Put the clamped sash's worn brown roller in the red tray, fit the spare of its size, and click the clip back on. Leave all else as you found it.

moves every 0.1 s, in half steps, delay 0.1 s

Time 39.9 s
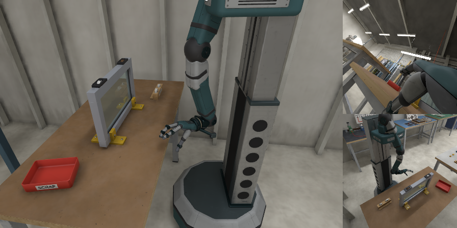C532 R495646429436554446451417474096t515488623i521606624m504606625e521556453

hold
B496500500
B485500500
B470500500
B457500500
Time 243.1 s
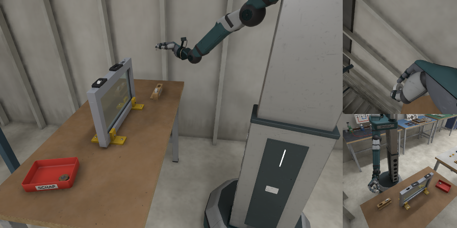C532 R479582567401496510510500599013t515528624i515567625m506544567e578531487

R502496499
hold
hold
hold
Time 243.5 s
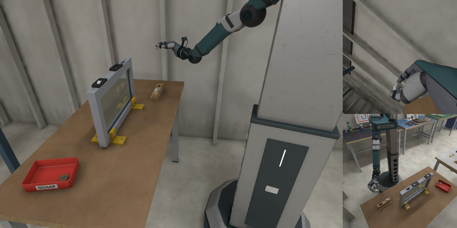C532 R479580567401493510510500599013t515528624i515567625m506544567e578531486

hold
B504500498
B516500492
B528500486
B531499483
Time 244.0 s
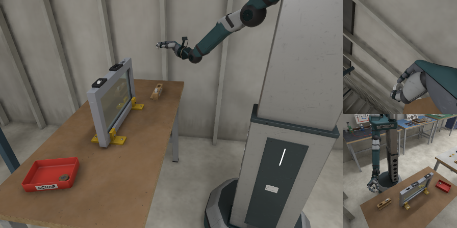C532 R480580568401493511511500599013t515527624i515567625m506544567e580531489

B523500486
B507500494
B493500497
B482500494
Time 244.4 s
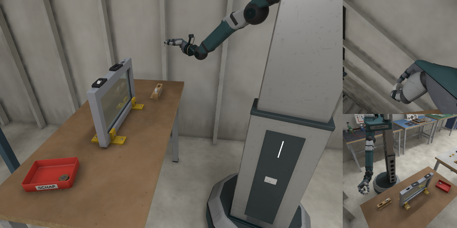C532 R491581585401493515515501599013t515528624i515567625m506544567e585531499

B473500488
B464500483
B456501479
B449501475
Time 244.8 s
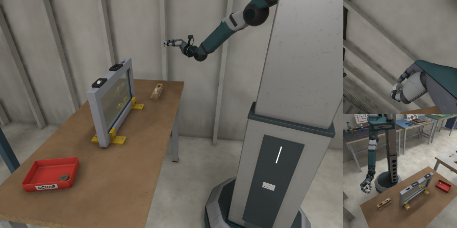C532 R491581579402493518518500598013t515528624i515567625m506544567e582531490

R500498500 B443501472
R501500502 B438501469
B434502466
B432502465
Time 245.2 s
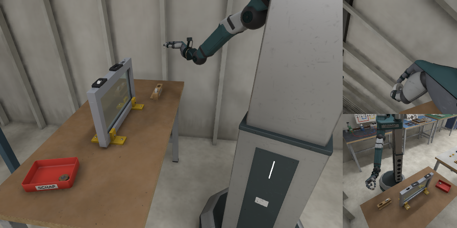C532 R491580567404493526526500596013t515528624i515567625m506544567e575531472

B430502465
R501500502 B430502465
B432502466
B436502468
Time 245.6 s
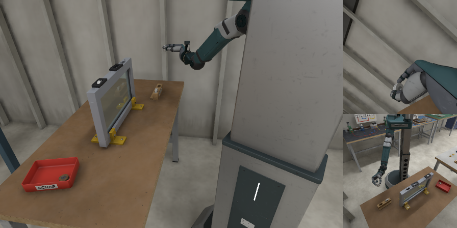C532 R490580553407493536536500593013t515528624i515567625m506544567e564531449

B440502470
B445502472
R500500500 B451501476
B459501481
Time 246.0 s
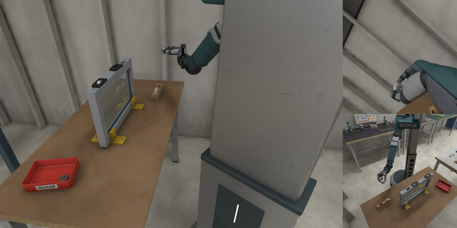C532 R489580543410493544544500590013t515528624i515567625m506544567e552531431

B468501484
R501500502 B477501488
B486500494
hold
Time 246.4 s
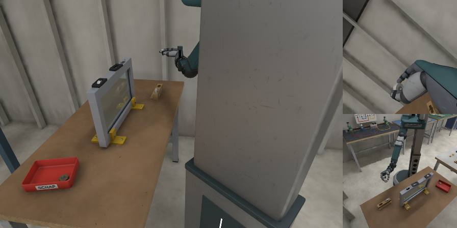C532 R487580535413493549549500587013t515528624i515567625m506544567e545531421

hold
hold
hold
hold
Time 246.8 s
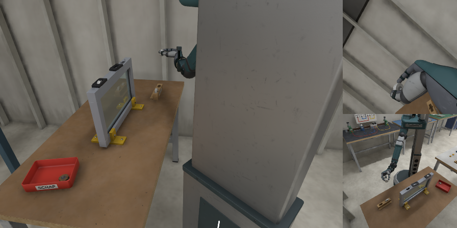C532 R487580534413493549550500587013t515528624i515567625m506544567e544531420

B500500500
B502500507
B508500521
R500500500 B516501538
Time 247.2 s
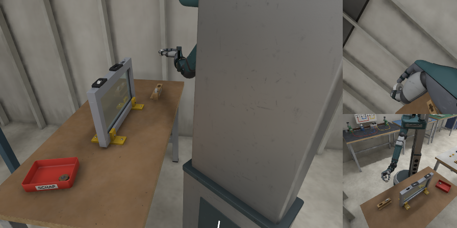C532 R486580534413493549549500587013t515528624i515567625m506544567e544531420

R498500501 B521501553
B524501561
R499500498 B525501563
R499500498 B524501559
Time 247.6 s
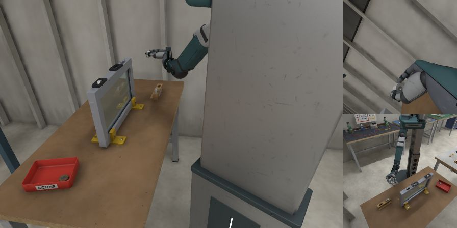C532 R466580528407493536536500593013t515528624i515567625m506544567e541531425

B520501549
B513500534
R502500499 B506500515
R503498498
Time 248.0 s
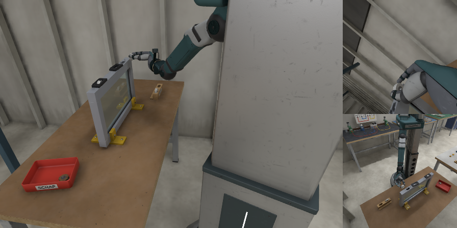C532 R448580520403493522522500598013t515528624i515567625m506544567e537531428

hold
hold
hold
R500500500
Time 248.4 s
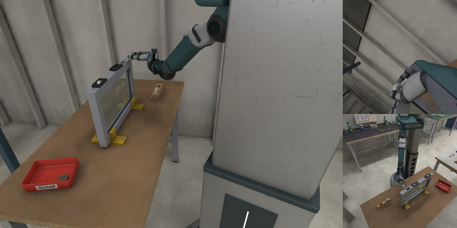C532 R448580519403493521521500598013t515528624i515567625m506544567e537531428

hold
hold
hold
hold
hold
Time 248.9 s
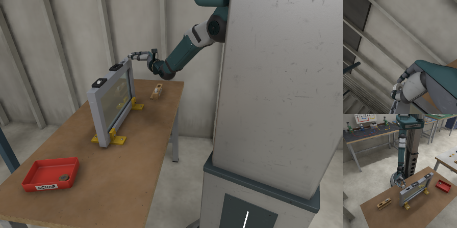C532 R448580520403493521521500598013t515528624i515567625m506544567e537531428

hold
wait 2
B501500504
B505500514
B508500526
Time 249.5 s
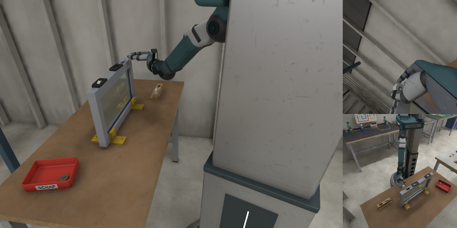C532 R447580519402493521521500598013t515528624i515567625m506544567e537531428

R498500501 B508500528
R500500500 B500500500
hold
hold
